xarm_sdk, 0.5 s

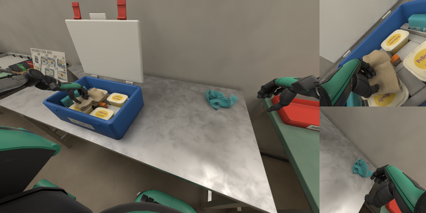R 530 -237 1051, 17 4 -98, 95 26 18, 47, tips 15 16 124, 21 78 125, 4 77 125, -12 78 122, -28 80 109. L 406 637 929, 0 0 -100, -99 12 0, 25, tips 15 -27 124, 21 -67 126, 4 -66 126, -13 -67 122, -27 -69 109. Base. Head 20 40. Camera 119 29 1333, 66 26 -71, 34 -94 -3
right.set_servo_cartesian([530.2, -236.5, 1050.8, 169.8, 0.1, 105.2])
right.set_gripper_position(413)
right.move_thumb(15.0, 15.8, 124.4)
right.move_index(21.1, 77.6, 125.3)
right.move_middle(3.7, 77.1, 125.4)
right.move_ring(-12.3, 77.9, 121.9)
right.move_little(-27.9, 79.6, 109.2)
left.set_servo_cartesian([406.4, 636.7, 929.5, 179.9, 0.2, -96.6])
left.set_gripper_position(217)
left.move_thumb(15.0, -26.8, 124.5)
left.move_index(21.2, -66.7, 125.7)
left.move_middle(4.0, -66.0, 125.6)
left.move_ring(-12.6, -66.9, 121.9)
left.move_little(-27.4, -69.1, 109.1)
base.move(0.0, 0.0, 0.0)
head.move(20.1, 39.9)

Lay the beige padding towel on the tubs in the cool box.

right.set_servo_cartesian([530.5, -236.5, 1050.7, 169.9, 0.1, 105.2])
right.move_thumb(14.8, 15.1, 124.8)
right.move_index(21.0, 77.5, 125.4)
right.move_ring(-12.9, 77.6, 122.0)
left.set_servo_cartesian([401.2, 638.0, 943.3, 183.3, 0.1, -99.4])
left.set_gripper_position(345)
left.move_thumb(16.0, -19.2, 124.5)
left.move_index(21.3, -72.7, 125.7)
left.move_middle(4.0, -73.0, 125.6)
left.move_ring(-12.6, -73.1, 121.9)
left.move_little(-27.4, -75.2, 109.1)
base.move(0.0, -0.2, 0.0)
